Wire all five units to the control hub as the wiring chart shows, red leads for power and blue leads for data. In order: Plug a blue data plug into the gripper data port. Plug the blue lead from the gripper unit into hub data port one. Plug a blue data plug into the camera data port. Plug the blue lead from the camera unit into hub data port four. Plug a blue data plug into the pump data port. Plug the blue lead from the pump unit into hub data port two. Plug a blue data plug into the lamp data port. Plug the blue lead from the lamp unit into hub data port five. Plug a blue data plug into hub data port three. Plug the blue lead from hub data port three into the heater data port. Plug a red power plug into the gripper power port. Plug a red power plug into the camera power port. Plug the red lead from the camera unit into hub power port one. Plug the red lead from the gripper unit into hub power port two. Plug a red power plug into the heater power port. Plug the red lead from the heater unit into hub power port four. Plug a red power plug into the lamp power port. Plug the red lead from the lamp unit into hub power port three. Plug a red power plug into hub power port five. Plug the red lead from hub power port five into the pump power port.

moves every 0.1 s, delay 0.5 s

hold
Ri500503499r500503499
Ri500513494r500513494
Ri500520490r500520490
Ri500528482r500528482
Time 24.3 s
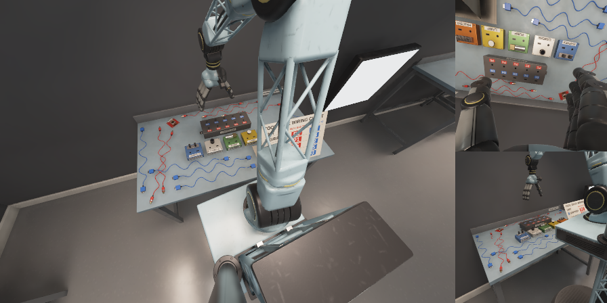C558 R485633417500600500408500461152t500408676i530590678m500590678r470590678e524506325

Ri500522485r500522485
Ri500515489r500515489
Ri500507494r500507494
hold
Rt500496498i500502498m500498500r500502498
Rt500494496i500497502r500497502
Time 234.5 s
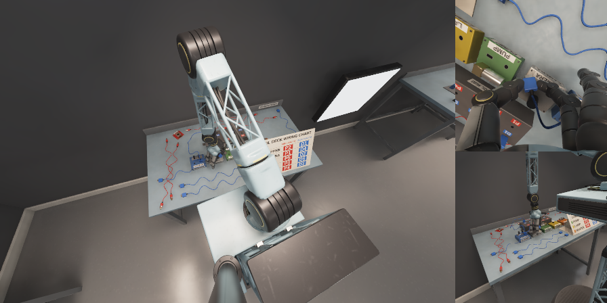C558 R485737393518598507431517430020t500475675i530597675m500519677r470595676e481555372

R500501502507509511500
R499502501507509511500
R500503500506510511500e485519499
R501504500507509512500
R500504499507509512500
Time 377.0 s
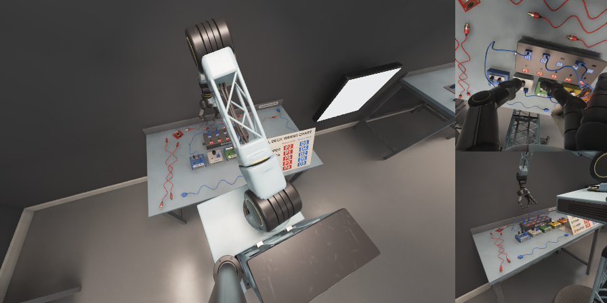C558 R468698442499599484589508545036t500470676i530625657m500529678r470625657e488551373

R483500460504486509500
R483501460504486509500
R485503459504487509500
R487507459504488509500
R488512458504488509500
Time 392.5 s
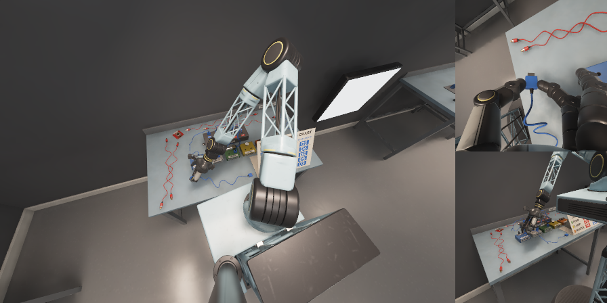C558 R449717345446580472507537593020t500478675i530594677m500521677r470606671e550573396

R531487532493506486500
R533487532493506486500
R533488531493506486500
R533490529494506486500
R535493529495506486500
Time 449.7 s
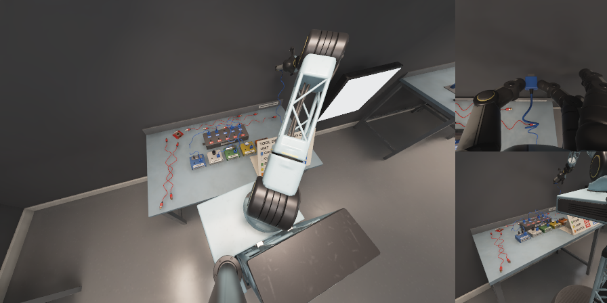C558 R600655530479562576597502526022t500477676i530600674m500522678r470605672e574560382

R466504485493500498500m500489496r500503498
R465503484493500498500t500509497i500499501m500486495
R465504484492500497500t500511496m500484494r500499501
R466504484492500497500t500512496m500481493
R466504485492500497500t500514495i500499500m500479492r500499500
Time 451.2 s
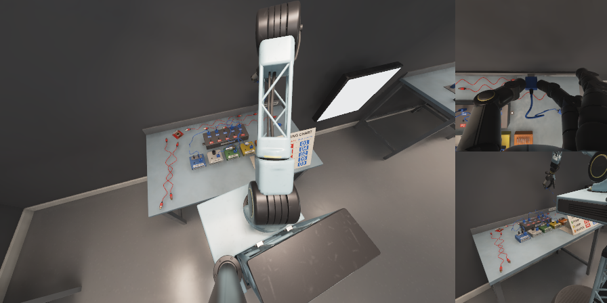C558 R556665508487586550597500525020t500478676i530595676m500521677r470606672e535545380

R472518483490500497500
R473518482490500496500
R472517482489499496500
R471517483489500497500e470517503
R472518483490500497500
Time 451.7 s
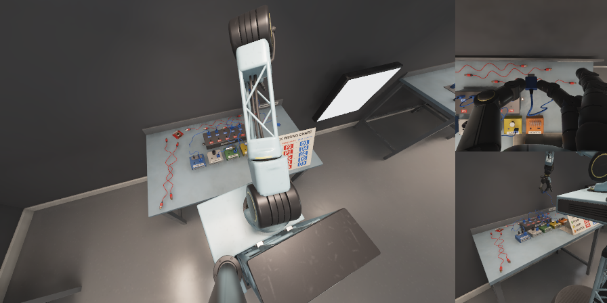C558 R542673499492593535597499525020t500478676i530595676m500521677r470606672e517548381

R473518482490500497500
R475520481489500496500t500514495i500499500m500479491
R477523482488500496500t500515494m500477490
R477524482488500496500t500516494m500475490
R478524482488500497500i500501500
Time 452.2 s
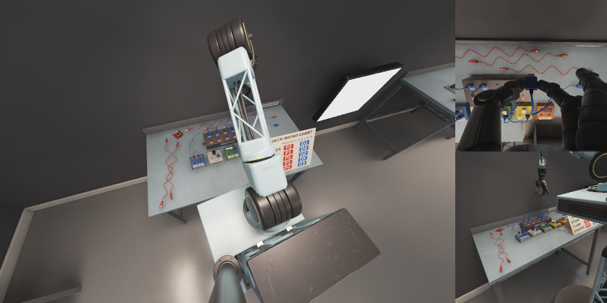C558 R528683489497599517597498525020t500478676i530595676m500521677r470606672e502555382

R478523482489500497500
R478524483489500497500
R477525483488500496500
R477525482488500496500
R477525482489500497500
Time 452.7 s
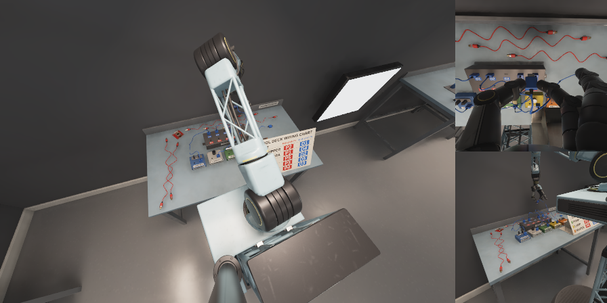C558 R513695478504600495597497525020t500478676i530594676m500521677r470606672e490565384

R479525482489500497500
R481526484489500497500
R483529486489500497500
R488530488490500497500
R493530490491500497500
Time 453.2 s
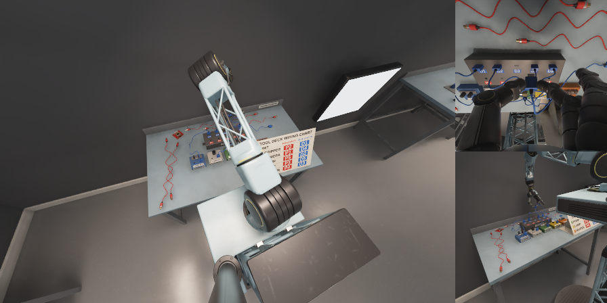C558 R501708468511596475597496526020t500478676i530595676m500521677r470606672e482580387

R496525493493500498500t500514495i500499500m500479491
R497518495495500499500t500509497m500486495r500501499
R499509497t500507498m500489496
R500503499t500508498m500489497
hold
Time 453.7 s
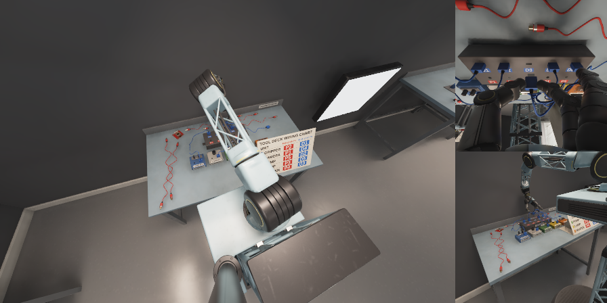C558 R493723460517589457596495527020t500478676i530595676m500521677r470606672e479598391

Rt500508497r500505497
hold
hold
hold
hold
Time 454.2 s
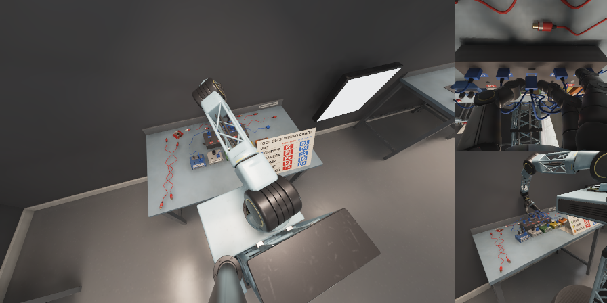C558 R492730458518586452596495527021t500477676i530594676m500521677r470603674e480609394

hold
hold
hold
hold
R500501500
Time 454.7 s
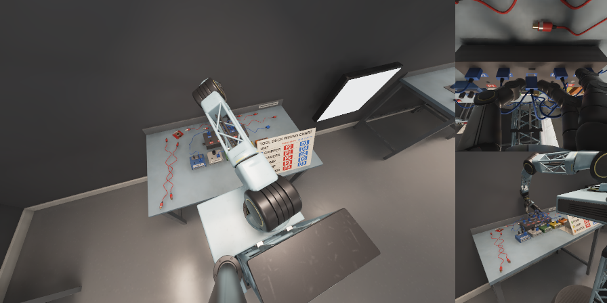C558 R492730458518586452596495527021t500478676i530594676m500522678r470607671e480608394

R500502500t500507498i500501500m500490497
R501504500500500499500t500506498
R501505501500500498500
R501505501m500491497
R501505500
R501504500
R500503500i500501500r500501499
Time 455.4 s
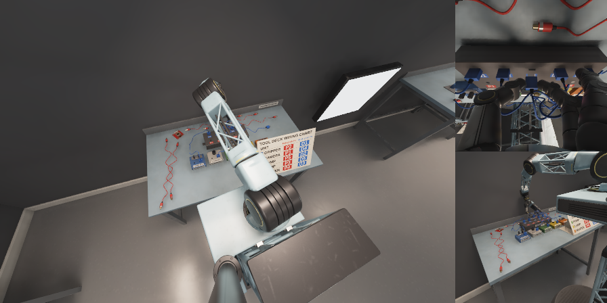C558 R492730458518586452596495527021t500478676i530594676m500522678r470608671e480609394

R499502500
R500502500i500501499
Ri500501499r500503498
R500501500
R500502500e497504499
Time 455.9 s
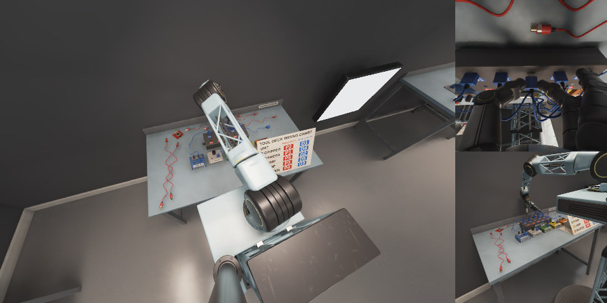C558 R492733459519585452596493527021t500478676i530595676m500522678r470608671e480612394

hold
R500502499i500501500
R501503500t500507498i500500501m500489497
R500500500t500508498i500499501m500487496
Rt500509497i500498501m500485495r500502499
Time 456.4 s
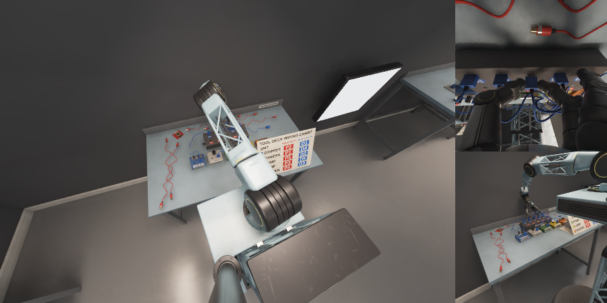C558 R492734459519585452596493527021t500478676i530596675m500522678r470606672e480612394

hold
Ri500498500
hold
hold
Rt500510497m500484495
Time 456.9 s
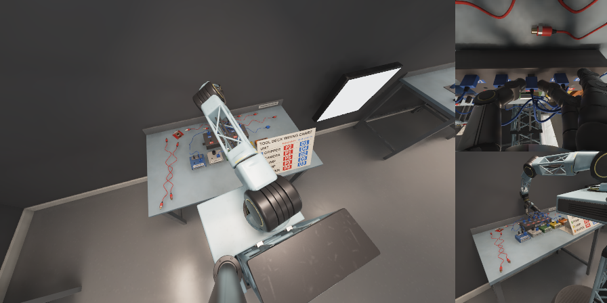C558 R492734459519585452596493527021t500478676i530597676m500522678r470606671e479613394

R501500499t500508497m500487496
R501499499t500505498m500492497
Ri500502500
Ri500502499r500501499
R501500500i500502499
hold
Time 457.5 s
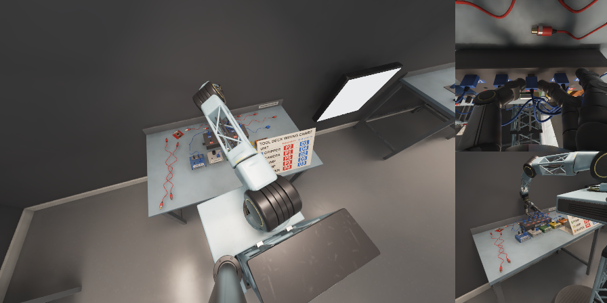C558 R492734459519585452596493527021t500478676i530594676m500522678r470608670e479613394

R501501499i500502500m500491498r500498501
R500502500i500501500r500496502
R500502500
R500502500t500506498m500490497r500496502
R500503499t500507498i500499500m500488496r500495503
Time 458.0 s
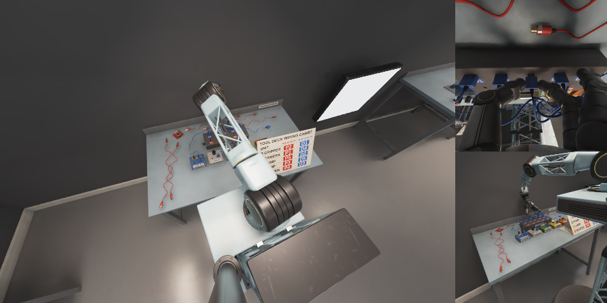C558 R493734458519585452596493527021t500478676i530596675m500523678r470608670e479613394

Rt500509497i500498501m500486495r500494503
R500503499t500510497m500485495
R500504499t500511496m500483494
Rt500512496m500482494r500497501
Ri500499500r500497501
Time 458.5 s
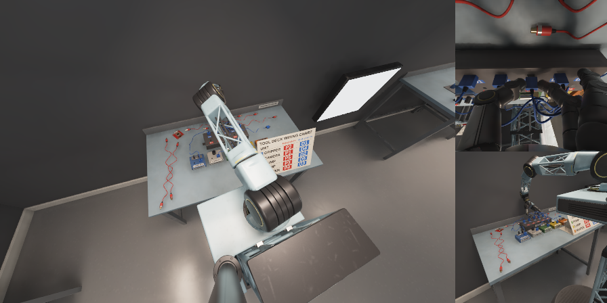C558 R493734458519585452596493527021t500478675i530597675m500523678r470604672e479613394

R500500500r500497501
hold
hold
hold
hold
hold
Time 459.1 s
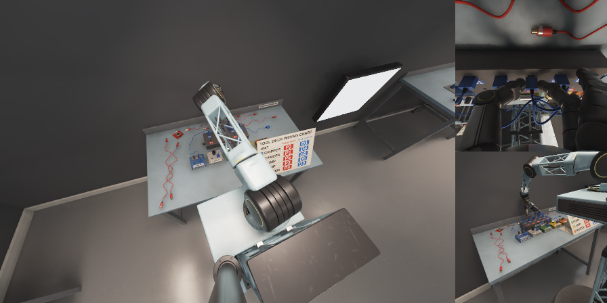C558 R492735458519585452596493527020t500479675i530595676m500522678r470596676e479614394

R501500499t500509497m500486495
R501501499t500507498m500488496
R501502499
R501503499t500508498m500486496
Rt500510496m500484494
R501504499t500512496m500481493
R501505499t500514495m500478492
Rt500515494m500476491
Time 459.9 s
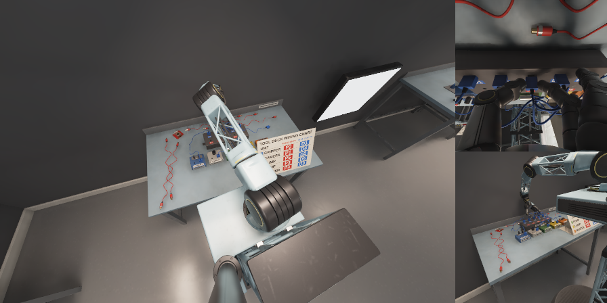C558 R493735458519585452596493527021t500479675i530594676m500522678r470595676e479614394

R501505499t500517493m500474489
R501506499
R501506499
R501506499t500516494
R500500500
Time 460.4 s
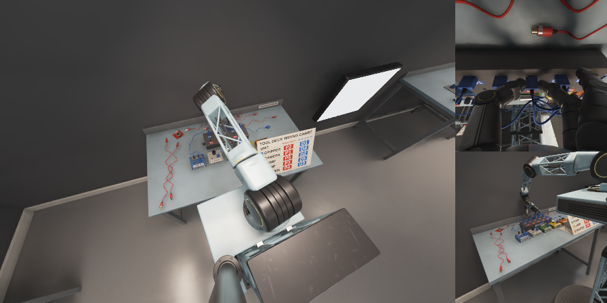C558 R492735458519585452596493527020t500479675i530594676m500522677r470595676e479614394

hold
R501500499
hold
hold
hold
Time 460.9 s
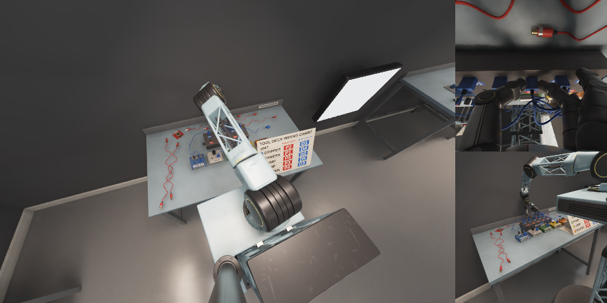C558 R492736459519585452596493527020t500479675i530594676m500522677r470595676e479615394

Rt500515494m500476490
R501501500t500513496i500499501m500480493r500499501
R501502500t500511496m500483494
R501503500t500513496m500479493r500499500
Rt500516494i500500499m500475490
R501504499t500518493i500501499m500472488
R501505499t500521492m500468486r500501500
R501505499t500523490i500501500m500465484
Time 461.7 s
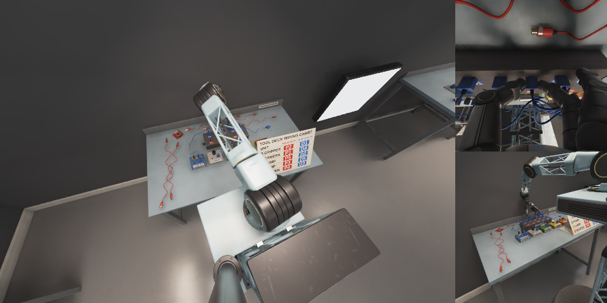C558 R493736458519585452596493527020t500479675i530594676m500522677r470595676e479614394

R501506499t500524490m500464483
R501506499
R501506499
R501506499
R501506499
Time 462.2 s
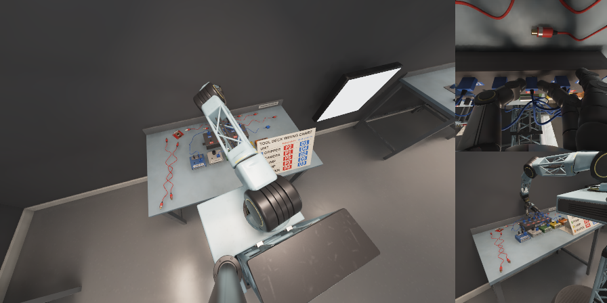C558 R493736459519585452596493527019t500479675i530594676m500522677r470595676e480615394

R501507499
hold
R501508499
hold
hold
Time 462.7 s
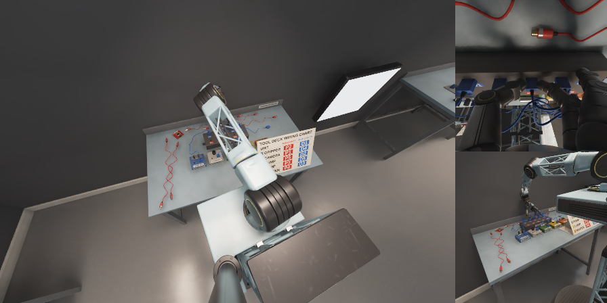C558 R492737459519585452596493527019t500479675i530595676m500522677r470595676e480615395

R502505498t500522491i500501499m500466484r500501499
R502502498t500512495i500512494m500478491r500511494
R501501499t500498499i500523486m500497498r500524485
R501500499t500491501i500522487m500506501
Rt500491501i500516489m500507501r500516489
R500498500t500491501i500511491m500508501r500510493
R499490502501502499500t500496500m500504500r500507495
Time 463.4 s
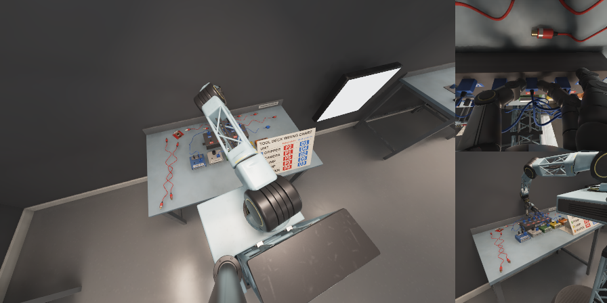C558 R492737459519585452596493527019t500479675i530595676m500522677r470595676e480616395

R499482504503503498500t500499500m500501500
R498473506506505497500m500499500
R498468509508508497500
R499466510509510496500
R501468510510510495500
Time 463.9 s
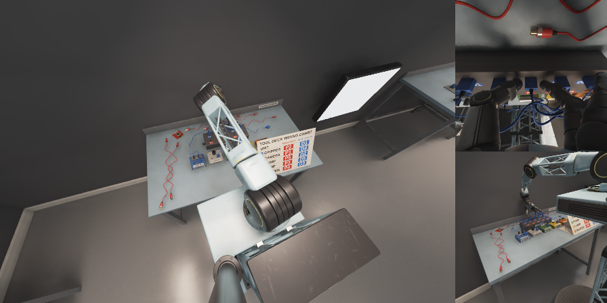C558 R493736458519585452596493527036t500470676i530622659m500529678r470622659e480615394

R507472511511511494500
R514478512511511494500
R523485513511511495500
R530491513511511495500
R533493512511511494500e498492496
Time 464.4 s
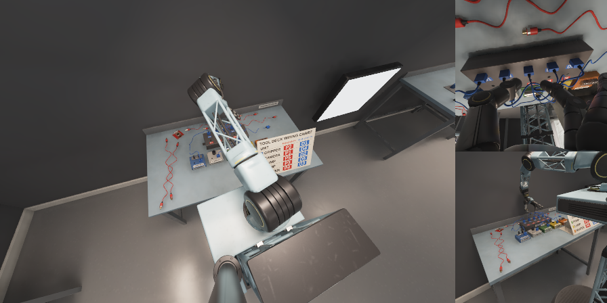C558 R492721463519590461598485512036t500469676i530624657m500528678r470624657e476602391

R531494511510510495500
R519497506506506497500
hold
R500500500501500499500
hold
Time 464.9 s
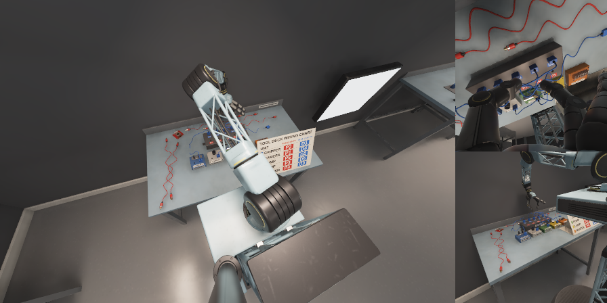C558 R503712470521595475596475487036t500469676i530624657m500528678r470624657e474590387

hold
R514498505504504498500
R527496510509509495500
R533493512511511495500
R532493512511511495500
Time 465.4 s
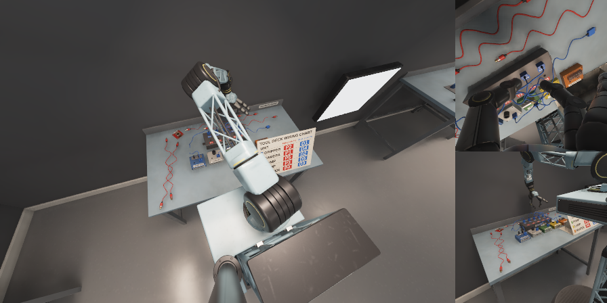C558 R510710472523595480594473478036t500469676i530624657m500528678r470624657e474588386

R533495512511511494500
R533499509511511494500
R535504504512511494500e493505498
R536508499512511494500
R537511497511511494500
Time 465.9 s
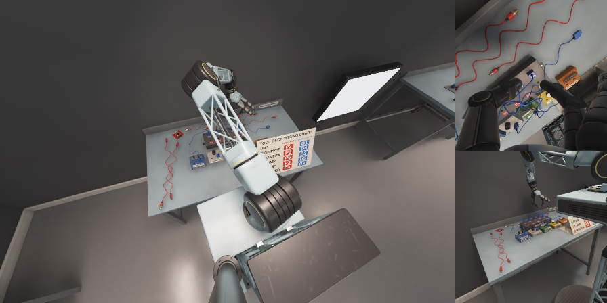C558 R521708476527596489588471463036t500469676i530624657m500528678r470624657e474587386

R538512497511511494500
R537513497511511494500
R536512497511511494500
R536512497512511494500
R537512498512511494500
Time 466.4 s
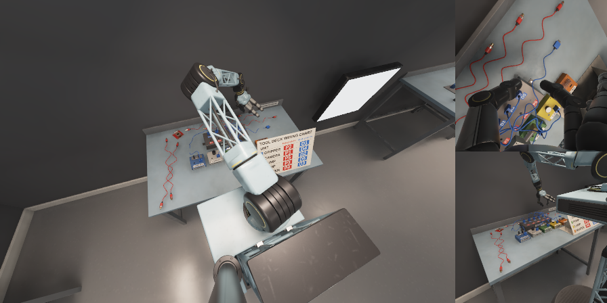C558 R537710479534594500577472442036t500469676i530624657m500528678r470624657e473589386

R537512497511511494500
R536512497511510494500
R535513497511510494500
R534516498510510495500
R527528498509509496500
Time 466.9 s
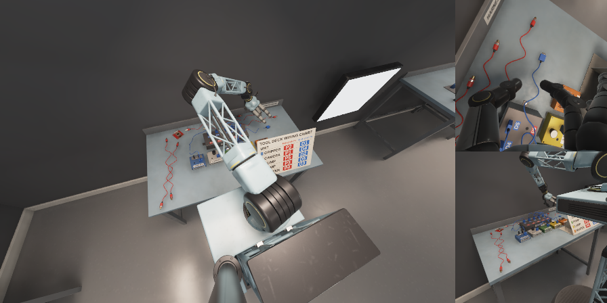C558 R558716478545589511560479423036t500469676i530624657m500528678r470624657e472596387

R521538498507507496500
R515541497505505496500
R512538498505504497500
R509532498504503498500
R507524498503502499500
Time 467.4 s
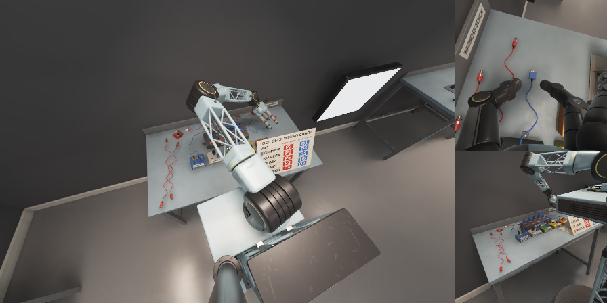C558 R579724477557581517540492409036t500469676i530624657m500528678r470624657e472609390

R503512499
R501504499
hold
hold
hold
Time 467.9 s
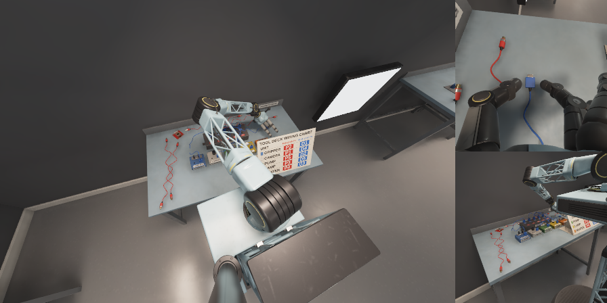C558 R586742476562576519531498405036t500469676i530624657m500528678r470624657e474630391

R501502501
R501504501
R502507501
R502509500
R502510500500499500500
R501509501
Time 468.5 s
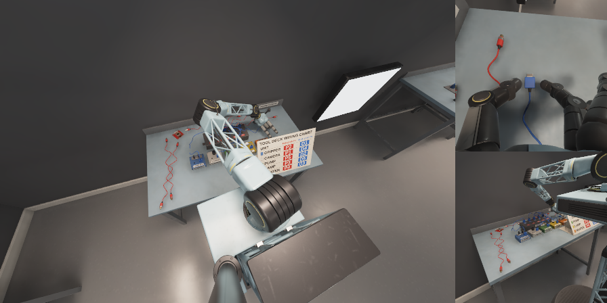C558 R586745475562576519531499405036t500469676i530624657m500528678r470624657e474633391

R501507501
R501505500
R500503500
R500501500
hold
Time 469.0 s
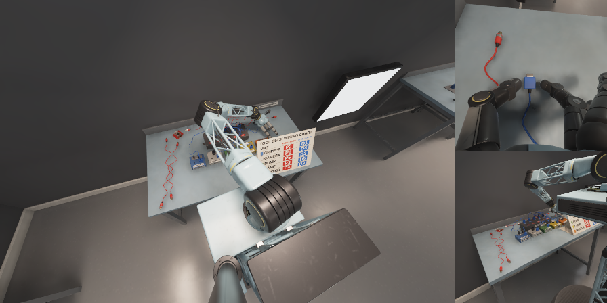C558 R587749476562576520531499405036t500469676i530624657m500528678r470624657e476636392

hold
hold
R500501500
R500502500
R500502500
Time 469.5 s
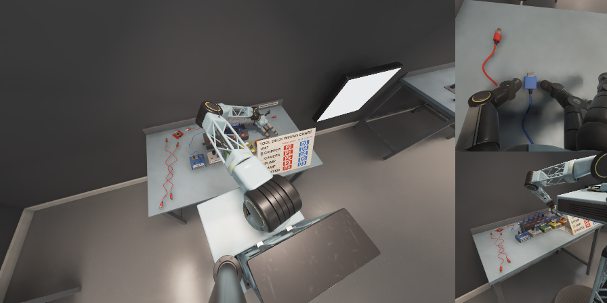C558 R587752476562576520532499405036t500469676i530624657m500528678r470624657e476638392

R500502500
R500502500
R500500500
hold
hold
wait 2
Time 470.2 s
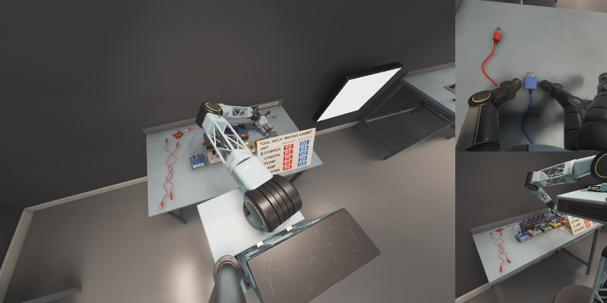C558 R588752476562576520532499405035t500470676i530624657m500528678r470624657e477638392

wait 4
Rt500503500m500497500
Rt500505500m500495500
hold
Rt500505500m500495500
Rt500505500m500495500
Rt500505500
Rt500501500m500499500
Rt500502499i500498502m500495498r500499500
Rt500505498i500495505m500491497r500495504
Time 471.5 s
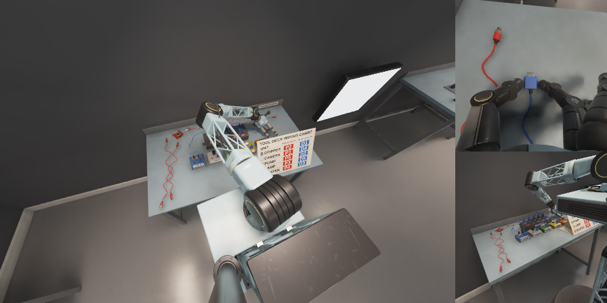C558 R588752476562576520532499405027t500473676i530624657m500524678r470624657e477638392

Ri500493506r500491507
Rt500506498i500492506r500491507
Ri500492506r500492506
Ri500492506r500493505
Ri500492505r500494505
Ri500492505r500494504
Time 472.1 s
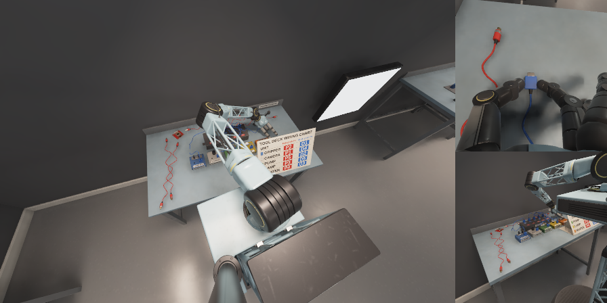C558 R588752476562576520532499405022t500476676i530624657m500521678r470622659e477638392

R500498501i500492505
R499492500i500492505
R499483499i500492505r500493504
R499476498t500504499i500495502m500494498r500494503
R498472496t500503499i500501499m500496499r500497502
